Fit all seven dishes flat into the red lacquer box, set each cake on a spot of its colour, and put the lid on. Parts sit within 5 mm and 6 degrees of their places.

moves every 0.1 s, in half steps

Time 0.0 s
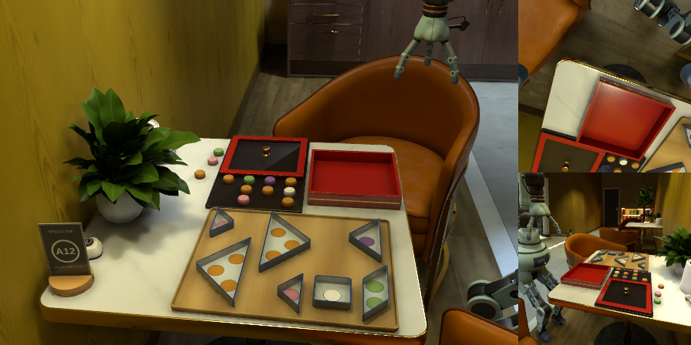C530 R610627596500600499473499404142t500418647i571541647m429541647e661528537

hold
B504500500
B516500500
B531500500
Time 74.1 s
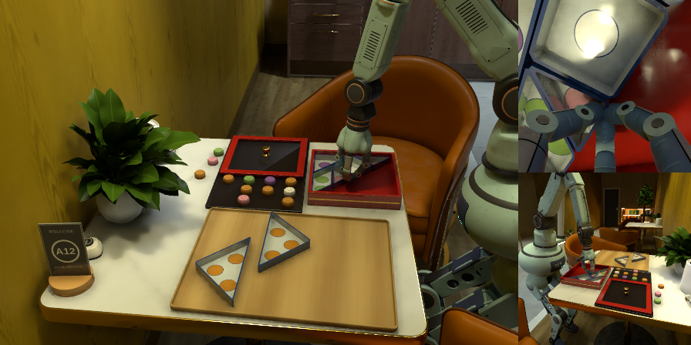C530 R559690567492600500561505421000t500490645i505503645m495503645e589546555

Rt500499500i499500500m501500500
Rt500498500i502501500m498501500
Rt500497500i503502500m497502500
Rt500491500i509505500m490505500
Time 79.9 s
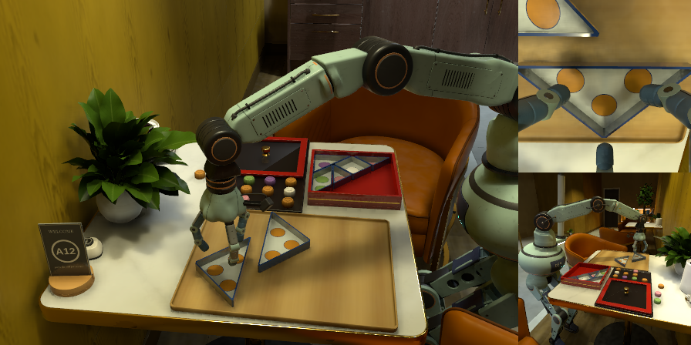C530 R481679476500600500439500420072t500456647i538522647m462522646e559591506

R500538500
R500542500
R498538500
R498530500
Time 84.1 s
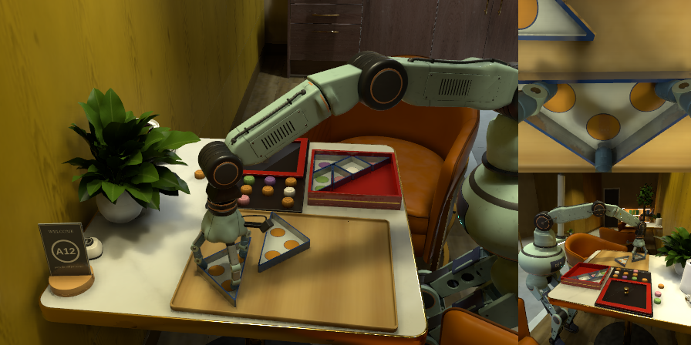C530 R481692476499600499440499420092t500444647i549530647m457524647e558598505

R500500500t500487498m458528485
R500496502
R500494502i510491499m458529486
R500490502i510491499
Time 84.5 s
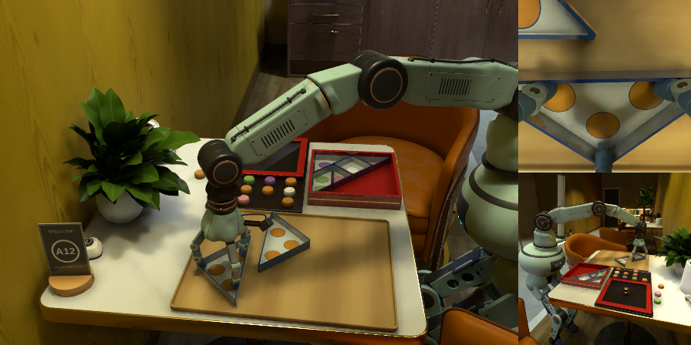C530 R481691476499600500439499420093t500444646i549529647m455525647e558598506

R500490500t500486499m460528486
R500490500
R500490500
R500492500m461529485
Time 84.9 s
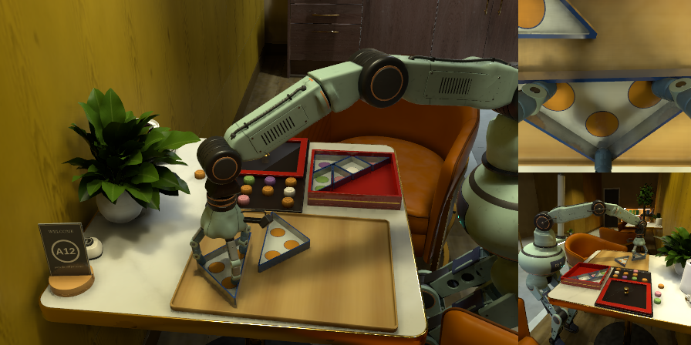C530 R481689476499600500439499420094t500444647i549527647m454525647e558597506

Rt500486498
Ri511494498
Rm462529485
R500498500
Rt500485498i511495499m462530485
hold
hold
Ri511496499
hold
hold
Rt500484498i511497499
Rm462530486
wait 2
Ri511497499
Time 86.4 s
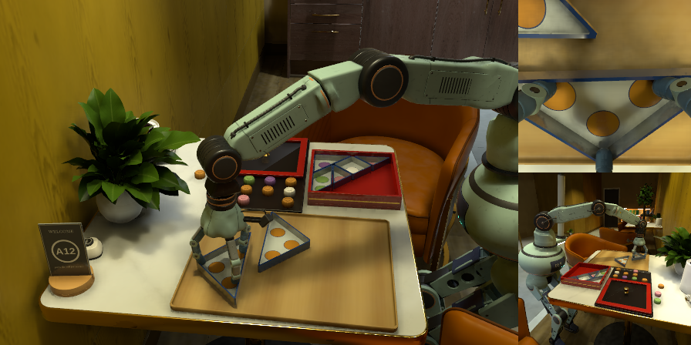C530 R481689476500600500439499420094t500443647i550528647m455526647e558597506

Rm462530485
hold
Rt500484497i511497498
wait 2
Ri510497499
hold
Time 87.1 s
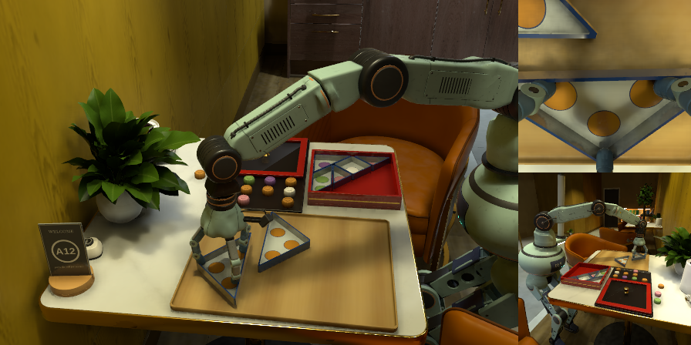C530 R481689476500600500439499420095t500443646i550528646m455526647e558597506

hold
Ri510498499
Rt500484498i510497499
hold
hold
hold
Ri510496499
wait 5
R500502500
R500504500t500484499
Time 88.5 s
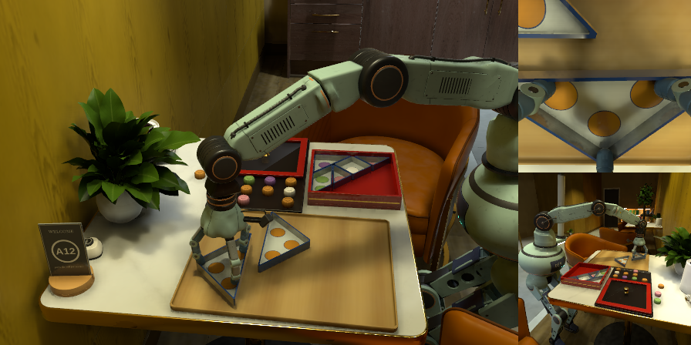C530 R481689476500600500439499420095t500443646i550529646m455526647e558597506

R500506500m462529486
R500508500
R500508500
R500506500i509495500m461528486
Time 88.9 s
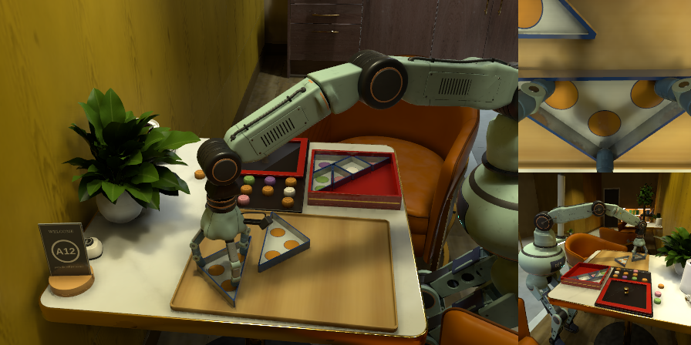C530 R481690476500600499439499420096t500442647i550529646m455526647e558598506

R500506500t500485497
hold
Rt500486497
Ri509495499
Rt500497500i501495500m486511498
Rt500509500i492493500m505498500
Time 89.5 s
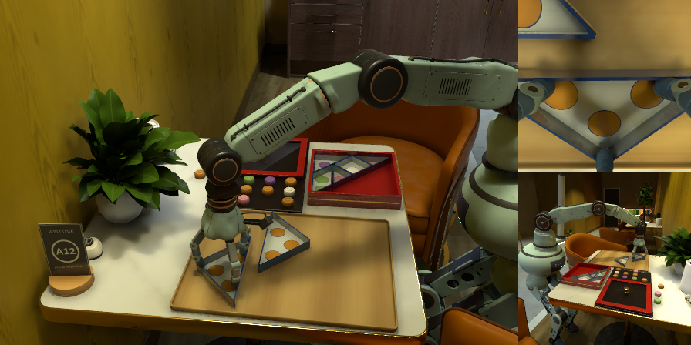C530 R481691476499600499439498420096t500442647i550529647m455526647e558598506

Rt500511500i491494500m509495500
Rt500511500i490495500m510494500
Rt500511500i489495500m510494500
Rt500511500i489495500m510493500
